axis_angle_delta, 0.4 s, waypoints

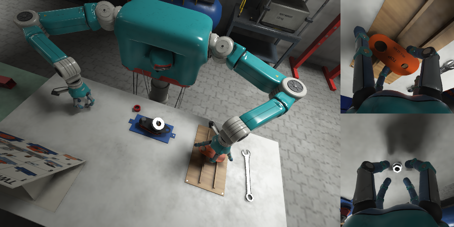R 363 -281 34, 0 0 -100, -100 -3 0, 46, tips 0 -30 123, 30 0 123, 0 29 123, -30 0 123. L 409 380 54, 0 0 -100, -100 8 0, 55, tips 0 34 123, 81 0 120, 0 -34 123, -83 0 119. Base. Camera 731 187 703, -57 -6 -82, -29 95 13

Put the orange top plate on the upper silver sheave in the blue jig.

right position: -0.1 0.0 -2.0; rotation: 0.26 -0.93 0.27 0.1; gripper: 3.8; thumb: 0.0 0.5 0.0; index: -0.5 0.0 0.0; middle: 0.0 -0.6 -0.1; ring: 0.6 0.0 -0.1
left position: -0.7 -4.6 6.7; rotation: 0.09 0.03 1.00 0.5; gripper: 4.0; thumb: 0.0 -1.5 -0.5; index: 0.3 0.0 -0.2; middle: 0.0 2.1 -0.7; ring: -0.3 0.0 -0.2
base: 0.0 0.0 0.0
